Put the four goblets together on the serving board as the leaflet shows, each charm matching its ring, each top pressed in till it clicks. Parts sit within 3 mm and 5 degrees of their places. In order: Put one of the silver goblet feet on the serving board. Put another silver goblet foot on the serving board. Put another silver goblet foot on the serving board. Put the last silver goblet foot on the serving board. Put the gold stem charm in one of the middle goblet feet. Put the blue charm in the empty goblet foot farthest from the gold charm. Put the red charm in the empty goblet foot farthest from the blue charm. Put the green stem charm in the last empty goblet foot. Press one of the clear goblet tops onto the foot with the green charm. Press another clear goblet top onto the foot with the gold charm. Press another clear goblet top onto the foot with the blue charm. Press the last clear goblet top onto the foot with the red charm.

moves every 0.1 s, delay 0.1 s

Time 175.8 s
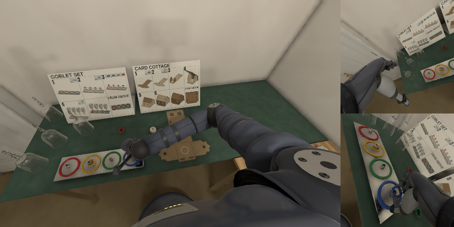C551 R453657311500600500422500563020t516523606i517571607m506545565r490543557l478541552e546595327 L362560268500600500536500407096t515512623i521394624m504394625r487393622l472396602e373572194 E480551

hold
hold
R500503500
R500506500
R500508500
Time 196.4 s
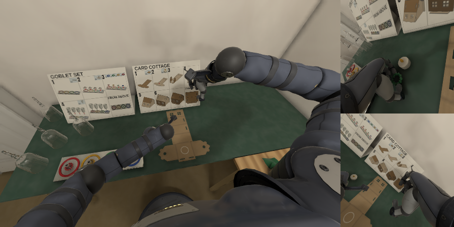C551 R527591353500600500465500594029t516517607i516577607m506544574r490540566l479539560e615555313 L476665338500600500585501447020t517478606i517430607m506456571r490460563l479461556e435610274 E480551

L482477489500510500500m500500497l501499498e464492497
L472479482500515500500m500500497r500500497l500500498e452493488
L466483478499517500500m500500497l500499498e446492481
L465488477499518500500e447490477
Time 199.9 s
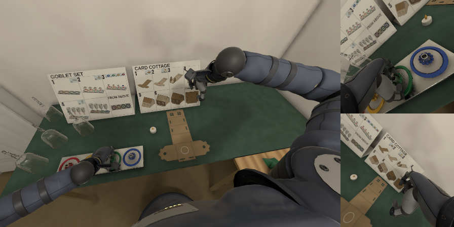C551 R528591353500600500465500594029t516517607i516577607m506544574r490540566l479539560e615555314 L427663306500600500514500401021t517478607i517429608m506455565r490458558l479459553e375587228 E480551

L499488500t498504500i500496500
L500482500t499505501i499494500m500501502r500500502l500500502
L501480500t500503500i499496500m500501505r500500504l500501504
L500483500m500501507r500501504
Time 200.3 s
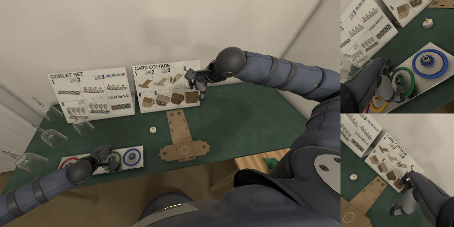C551 R528591353500600500465500594029t516517607i516577607m506544574r490540566l479539560e615555314 L427658306500600501514500401027t516483607i517425608m506455565r490459558l478459553e374585228 E480551

L500490500m500500506r500502503l500500503
Lm500500504r500501503l500500502
hold
Lm500500501l500500501
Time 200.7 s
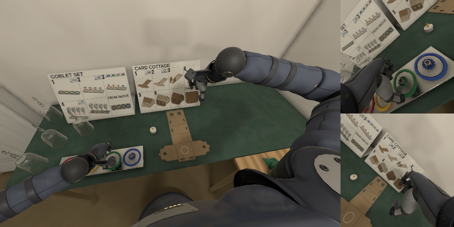C551 R528591353500600500465500594029t516517607i516577607m506544574r490540566l479539560e615555314 L427654306500600500514500401029t516484607i516423608m506456573r490461564l478460558e373583227 E480551

Lm500500501r500499502l501501502 E502500
L500500500 E518500
E547500
E581500
E606500
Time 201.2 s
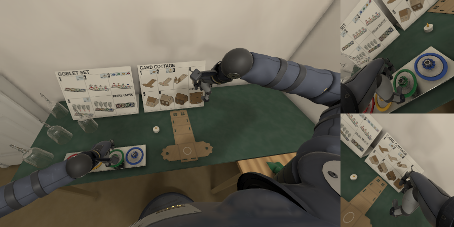C551 R536591351500600500471500596029t516517607i516577607m506544574r490540566l479539560e621555305 L432654311500600500507500400029t516484607i516423608m506456574r490460566l479461560e373583237 E484551

E616500
E607500
E581500
hold
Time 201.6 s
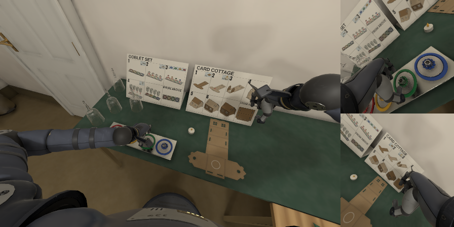C551 R585591323500600500518500598029t516517607i516577607m506544574r490540566l479539560e640555245 L475654335500600500461500408029t516484607i516423608m506456574r490460566l479461560e389583295 E511551

hold
hold
hold
hold
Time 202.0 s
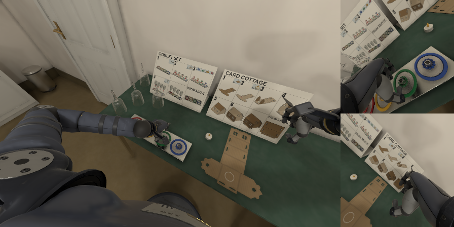C551 R598591309500600500533500594029t516517607i516577607m506544574r490540566l479539560e640555223 L491654338500600500447500415029t516484607i516423608m506456574r490460566l479461560e400583312 E520551

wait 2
R500492500 L500492500e501494504
R499484499 L501485500
R499482500 L500482501
R500485500 L500484500
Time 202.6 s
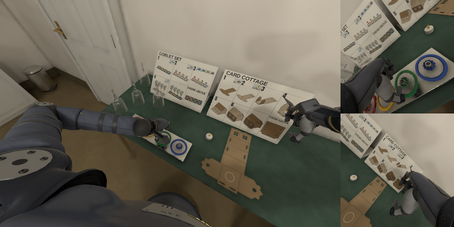C551 R598587309500600500533500594029t516517607i516577607m506544574r490540566l479539560e640554223 L492650338500600500447500415029t516484607i516423608m506456574r490460566l479461560e400581314 E520551

R500491500 L500490500
R500497500 L500497500
hold
hold
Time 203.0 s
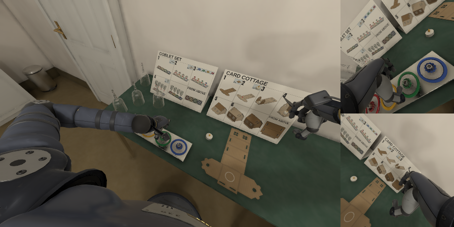C551 R598583309500600500533500594029t516517607i516577607m506544574r490540566l479539560e640553224 L492646338500600500447500415029t516484607i516423608m506456574r490460566l479461560e399579314 E520551

B501500500
B509500500
B524500500
B539500499
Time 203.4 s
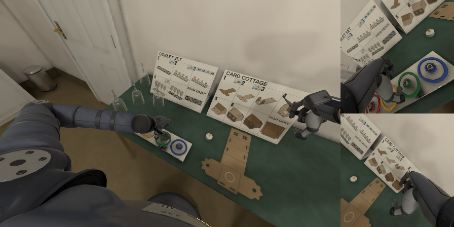C551 R598583309500600500533500594029t516517607i516577607m506544574r490540566l479539560e641553225 L492645339500600501447501415029t516484607i516423608m506456574r490460566l479461560e399579315 E520551

L502503505499500501500 B548500499
B551500500
B546500500
B534500500
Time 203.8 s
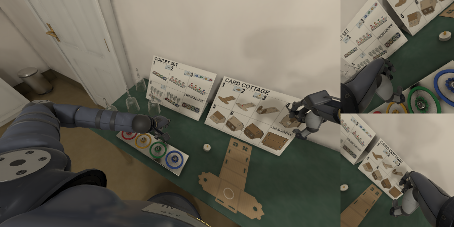C551 R598584309500600499533501594029t516517607i516577607m506544574r490540566l479539560e640553225 L492646337500600500447500415029t516484607i516423608m506456574r490460566l479461560e400579315 E520551

B518500500
hold
hold
hold
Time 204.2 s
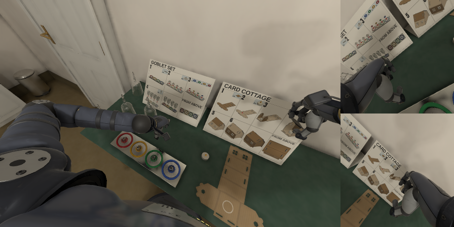C551 R598583309500600499533501594029t516517607i516577607m506544574r490540566l479539560e640553224 L492646338500600500447500415029t516484607i516423608m506456574r490460566l479461560e399579314 E520551

hold
hold
hold
hold
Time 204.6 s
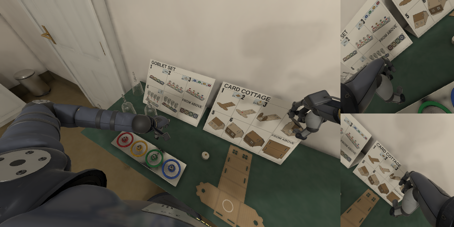C551 R598583309500600500533500594029t516517607i516577607m506544574r490540566l479539560e640553224 L492646338500600500447500415029t516484607i516423608m506456574r490460566l479461560e399579314 E520551

hold
Lt500500501i500498502m500500501
Lt501505509i501492511m499499513
Lt502514515i503482516m499488534
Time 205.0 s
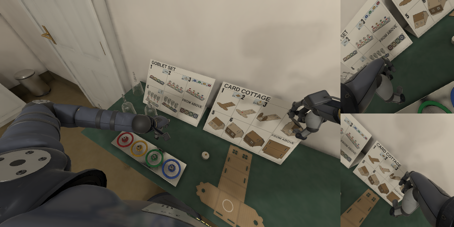C551 R598583309500600500533500594029t516517607i516577607m506544574r490540566l479539560e640553224 L492646338500600500447500415030t516484608i516421610m506456575r490460566l479461560e399579314 E520551

Lt500523514i503477512m499458546
Lt497522507i506483505m501445534
Lt500514501i504493501m501453514
Lt499505500i504498500m501475502
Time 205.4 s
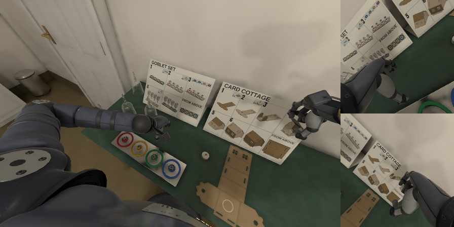C551 R598583309500600500533500594029t516517607i516577607m506544574r490540566l479539560e640553224 L492646338500600500447500415084t516507624i520396624m505419624r490460566l479461560e399579314 E520551

Lt499502500
hold
Lt499500500i500501500
L498494502t500495501i500505501m500504499
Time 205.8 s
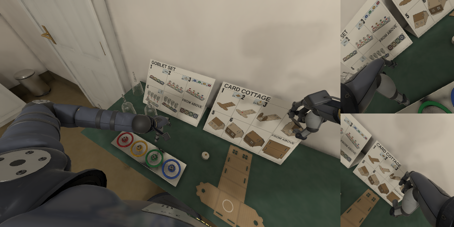C551 R598583309500600500533500594029t516517607i516577607m506544574r490540566l479539560e640553224 L492646338500600500447500415096t515512623i524395624m506394626r490460566l479461560e399579314 E520551

L496485506
L492477514t500496501m500504500
L487472522
L482469530
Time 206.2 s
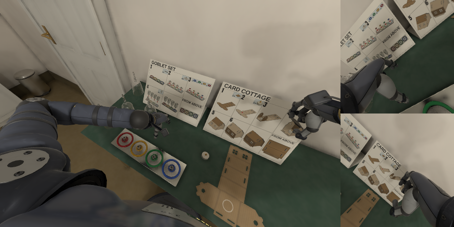C551 R598583309500600500533500594029t516517607i516577607m506544574r490540566l479539560e640553224 L490640341500600500447500415093t515507624i524400625m506398625r490460566l479461560e397575314 E520551

L478469536
L476470539
L476471541
L477474540500496499500
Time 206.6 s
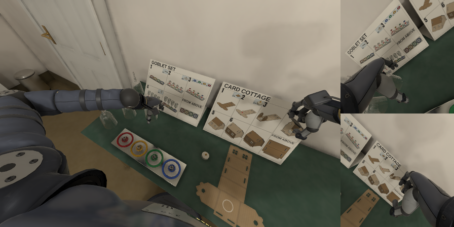C551 R598583309500600500533500594029t516517607i516577607m506544574r490540566l479539560e640553224 L481627356500600500447500415092t515507624i524400625m506399626r490460566l479461560e391566311 E520551

L479477538501491497500
L480481533501487495500
L479485529501484493500
L480488526502482493500
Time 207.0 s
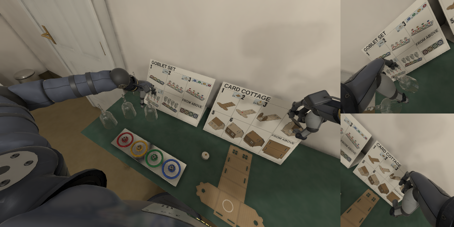C551 R598583309500600500533500594029t516517607i516577607m506544574r490540566l479539560e640553224 L471616372504600501457502410092t515507624i524400625m506399626r490460566l479461560e389561309 E520551

L482491525502482494500
L482492525502483494500e498496499
L482494524501483493500
L482495523501482493500
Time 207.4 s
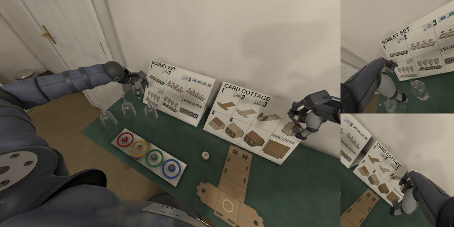C551 R598583309500600500533500594029t516517607i516577607m506544574r490540566l479539560e640553224 L463612384514599506483508402092t515507624i524400625m506399626r490460566l479461560e387560308 E520551

L482496523502482494500
L482498522502483494500
L482499521501483493500
L481500521501482493500
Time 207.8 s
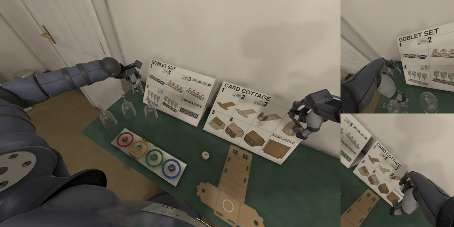C551 R598583309500600500533500594029t516517607i516577607m506544574r490540566l479539560e640553224 L455610394521597512510510401092t515507624i524400625m506399626r490460566l479461560e388560308 E520551

L481501521502482494500
L481500520502483494500
L480499521501483493500
L478499520501482494500
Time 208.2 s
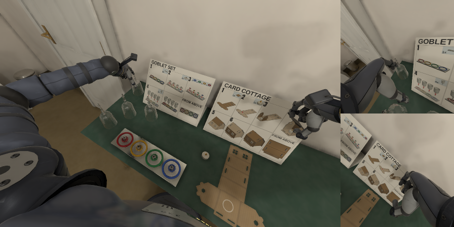C551 R598583309500600500533500594029t516517607i516577607m506544574r490540566l479539560e640553224 L447610404527594521537510408092t515507624i524400625m506399626r490460566l479461560e389562310 E520551

L477500519502482494500
L475500518502483493500
L472500517501483493500e503499503
L474502516501483494500
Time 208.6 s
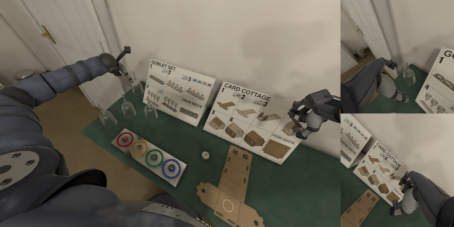C551 R598583309500600500533500594029t516517607i516577607m506544574r490540566l479539560e640553224 L436609413530590530561506421092t515507624i524400625m506399626r490460566l479461560e391563311 E520551

L477506515501485495500
L485510512501489496500
L493511510501492497500
L499509507501495499500
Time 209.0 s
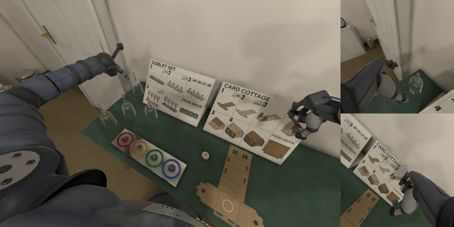C551 R598583309500600500533500594029t516517607i516577607m506544574r490540566l479539560e640553224 L426613420530587538578501437092t515507624i524400625m506399626r490460566l479461560e394565314 E520551

L501506503501497500500
L501503501500498500500
hold
hold
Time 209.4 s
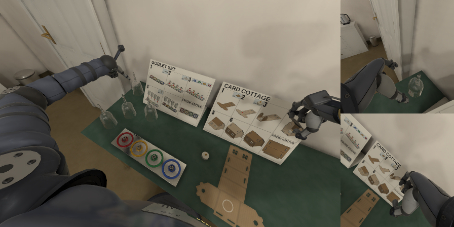C551 R598583309500600500533500594029t516517607i516577607m506544574r490540566l479539560e640553224 L426615421529587540581500441092t515507624i524400625m506399626r490460566l479461560e395567315 E520551

L501502500
L504512504
L507525509
L511536514
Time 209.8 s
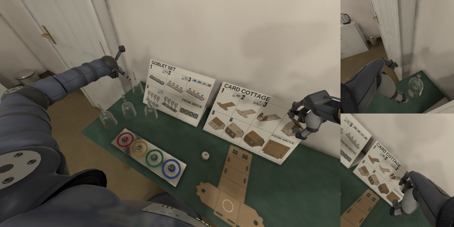C551 R598583309500600500533500594029t516517607i516577607m506544574r490540566l479539560e640553224 L427617422529587540581500441092t515507624i524400625m506399626r490460566l479461560e397568316 E520551

L514542517
L516542519e531518516
L515538519e534516516
L511527514e529513511
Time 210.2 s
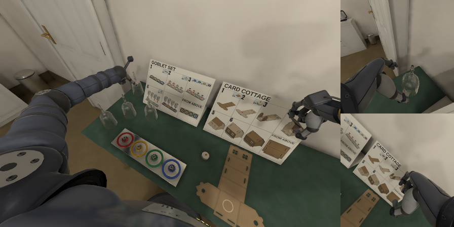C551 R598583309500600500533500594029t516517607i516577607m506544574r490540566l479539560e640553224 L433636430529587540581500441092t515507624i524400625m506399626r490460566l479461560e412577324 E520551

L506518508e520509506
L502509504
hold
hold
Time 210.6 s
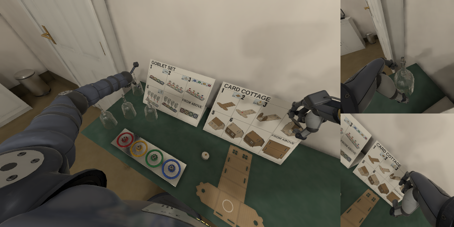C551 R598583309500600500533500594029t516517607i516577607m506544574r490540566l479539560e640553224 L436644434529587540581500441092t515507624i524400625m506399626r490460566l479461560e417580326 E520551

hold
L502508504t500497501i500501500m500501500
L505516508t500490502i500505501m500504500r500500499l500500499
L506516508t500493500i500507500m500507500r499500500l500499500
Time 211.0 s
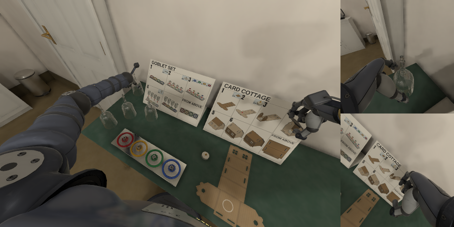C551 R598583309500600500533500594029t516517607i516577607m506544574r490540566l479539560e640553224 L436646435529587540581500441090t515505625i524401626m506400626r490460566l479461560e419580327 E520551

L504510505t500492499i500511500m500512500l500499500
L502504502t500495499i500509500m500512500r500500501l500500501
L500501500t500492500i500510500m500512500
Lt500490500i500509500m500505500
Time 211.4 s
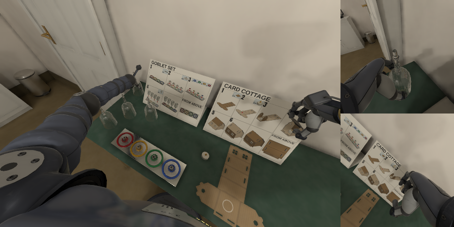C551 R598583309500600500533500594029t516517607i516577607m506544574r490540566l479539560e640553224 L438650437529587540581500441067t515495625i524413626m506413626r490460566l479461560e426583328 E520551

Lt500499500i500498500m500501500l500500499
Lt501484499i499503499m500508498r500499498l500500498
Lt502469496i499512499m500516496r500500497l501500497
Lt502462493i499517498m500520495r500500497
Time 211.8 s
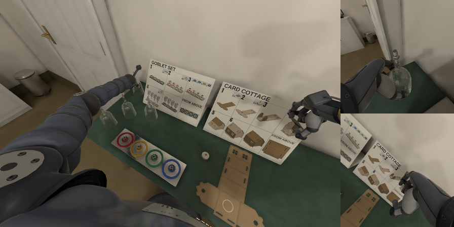C551 R598583309500600500533500594029t516517607i516577607m506544574r490540566l479539560e640553224 L438650437529587540581500441061t516492625i523415625m506415625r490460565l479461558e426583328 E520551

Rt501498504i500503506m500500504 Lr500500497l501499497
Rt504491512i501512514m499505522 Lt502461491i499520498m500523495r500500497
Rt500482516i503521516m499528544 Lr500500497l500500498
Rt498477512i505521509m500551543 Lr500500497l500500498
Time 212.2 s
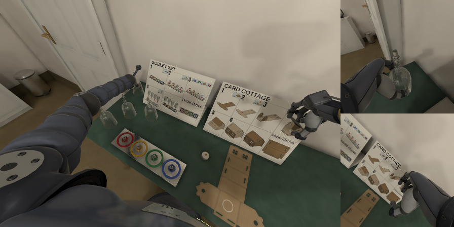C551 R598583309500600500533500594040t518511616i516587619m505545590r490540566l479539560e640553224 L438650437529587540581500441060t515491625i524416626m506416625r490460561l479460555e426583328 E520551

Rt498482504i505510503m501554525
Rt499490500i505505500m501532506 Li498519497r500499497l500499498
Rt499495499i503503500m501516500
hold
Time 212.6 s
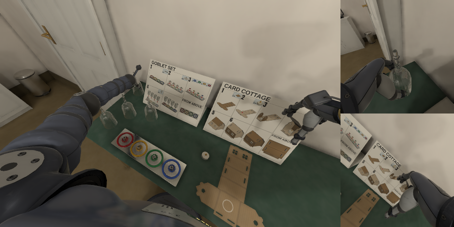C551 R598583309500600500533500594096t516489623i523604625m506601626r490540566l479539560e640553224 L438650437529587540581500441060t515492625i524417626m506416625r490459558l479460553e426583328 E520551

Lt503460491r500499498l500499498
L500499500t502466494i498515499m500519496
L500494500t502469495i498514499m500517497r499499499
L500488500t502471496i498513499m500516497r499498499
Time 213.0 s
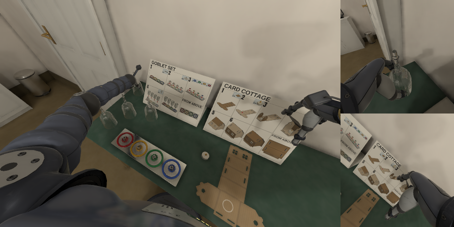C551 R598583309500600500533500594096t515487623i523605625m506606626r490540566l479539560e640553224 L438650437529587540581500441060t515492625i524416626m506416625r490458556l478458551e426583328 E520551

L501479498t501472496i499513499
R499500500 L504471494
R492502504500500503500 L506462487e471483494
R484504509501501506500 L509456480t502470495i498514498m500517496e468480492
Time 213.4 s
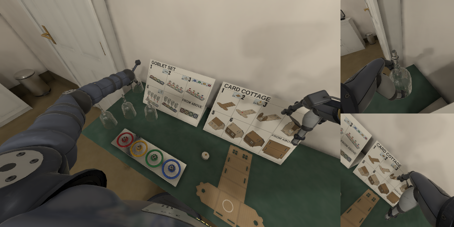C551 R598583309499600500533501594096t515487623i523605625m506606626r490540566l479539560e640553224 L439639435529587540581501441061t515492625i524416626m506416626r490457556l478458551e420580327 E520551

R474506515501501509500 L510456476t502467494i498516498m500519496e470481490
R468507520502502512500 L511456476t502466493e475482490
R464508523502502515500 L511459474499501497500e477483489
R463508523502502517500 L511460472498501494500t502466494
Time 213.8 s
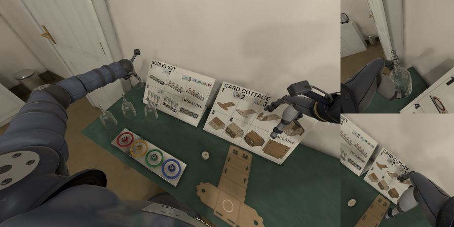C551 R583587318480598502535505594096t515487623i523604625m506607626r490540566l479539560e639557236 L444618423530586541581500441060t515492624i524417625m506416626r490457556l478458551e404570322 E520551

R463508521503502518500 L510464472497502489500t502467495i499515499
R463508520503502518500 L509468474496503485500t502469495i499514499m500517496
R465508520503502518500 L508473477495503483500t502470496i499513499
R467508521503502517500 L508476480495503482500t502471496m499516497
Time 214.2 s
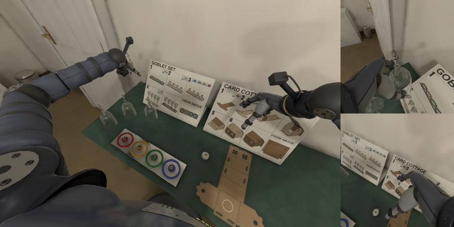C551 R566591327455589506535512593096t515487623i523604625m506607626r490540566l479539560e635564246 L449604412548580536577481439060t515492624i524417626m506416626r490457556l478458551e395565316 E520551

R468508521502503517500 L509478480495504481500t502472496i498512499
R467508520502503518500 L509479479495504481500
R467509519503502518500 L508482478495503482500t502471496i499513499
R467509518503502517500e488521513 L509484478496503482500t501469495m501517496
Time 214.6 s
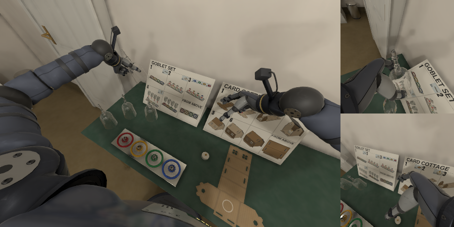C551 R552593335436576509535518592096t515487623i523604625m506607626r490540566l479539560e631570251 L453595403567568529567460438061t516492624i523416626m505417626r490457556l478458551e390562310 E520551

R467510518503503517500e487521514 L510487477496503482500
R467510519503503518500 L509489476495503482500e485491482
R467510520502502518500 L511492476495503481500
R467509520502502517500 L513495475496503481500
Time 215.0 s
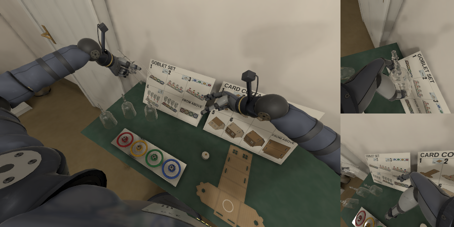C551 R536596343418556514532524592096t515487623i523604625m506607626r490540566l479539560e625580258 L458588393584549522551440439060t515492624i524417626m506416625r490457556l478458551e384558303 E520551

R466509520503503517500 L514501474496503482500
R465510521503503518500 L515504475495503482500
R462511523502503518500 L518509475495504482500
R461511523502503517500 L520513476496503483500
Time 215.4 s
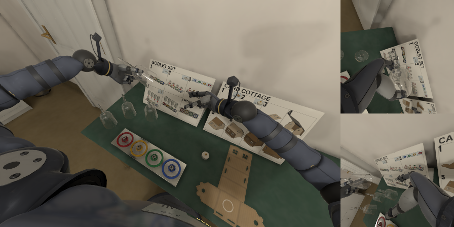C551 R520599353407532518528529591096t515487623i523604625m506607626r490540566l479539560e614593263 L466588382595525516530425441060t515492624i524417626m506416625r490457556l478458551e379555296 E520551

R463510521502502515500 L520516480496502484500
R468508519502502512500e466519510 L519517484497502486500
R476506515502502509500e473512508 L516516489498502490500t502470495
R483505510501501506500 L511513494498502493500
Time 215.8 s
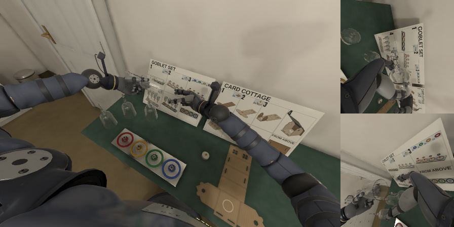C551 R505603362403511521524533592096t515487623i523604625m506607626r490540566l479539560e598604268 L474594373599504512510418444060t515492624i524417626m506417625r490457556l478458551e378556294 E520551

R490504505500501503500 L507509497499501496500
R495502503500501501500 L504505498500500498500
hold
hold
